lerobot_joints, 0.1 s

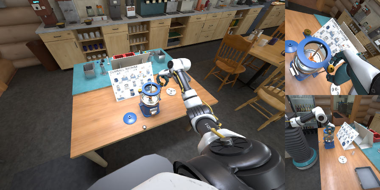R joints 32 35 79 49 -80 -29, 555 -428 288, 0 -1 -100, 92 40 -1, 34, tips 15 22 124, 24 71 125, 6 71 125, -10 41 62, -22 39 57. Torso joints 458. Base. Head -25 48. Camera 63 -39 839, 61 -28 -74, -42 -91 0
{"j1.pos": 31.6, "j2.pos": 34.5, "j3.pos": 78.7, "j4.pos": 49.0, "j5.pos": -79.9, "j6.pos": -28.8, "grip.pos": 35, "thumb_x.pos": 15.5, "thumb_y.pos": 22.1, "thumb_z.pos": 124.1, "index_x.pos": 23.8, "index_y.pos": 71.2, "index_z.pos": 125.0, "middle_x.pos": 5.8, "middle_y.pos": 70.9, "middle_z.pos": 125.3, "ring_x.pos": -9.9, "ring_y.pos": 40.8, "ring_z.pos": 62.0, "little_x.pos": -21.6, "little_y.pos": 38.5, "little_z.pos": 57.0, "t1.pos": 458.0, "forward.pos": 0.0, "left.pos": 0.0, "turn_left.pos": 0.0, "pan.pos": -24.9, "tilt.pos": 48.0}

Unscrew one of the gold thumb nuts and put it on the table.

{"j1.pos": 26.4, "j2.pos": 29.9, "j3.pos": 87.0, "j4.pos": 27.9, "j5.pos": -77.0, "j6.pos": 2.1, "grip.pos": 35, "thumb_x.pos": 14.9, "thumb_y.pos": 22.1, "thumb_z.pos": 124.1, "index_x.pos": 23.9, "index_y.pos": 71.8, "index_z.pos": 125.1, "middle_x.pos": 6.3, "middle_y.pos": 71.4, "middle_z.pos": 125.3, "ring_x.pos": -10.0, "ring_y.pos": 41.2, "ring_z.pos": 63.9, "little_x.pos": -21.5, "little_y.pos": 38.7, "little_z.pos": 58.7, "t1.pos": 458.0, "forward.pos": 0.0, "left.pos": -0.2, "turn_left.pos": 0.0, "pan.pos": -24.8, "tilt.pos": 48.1}
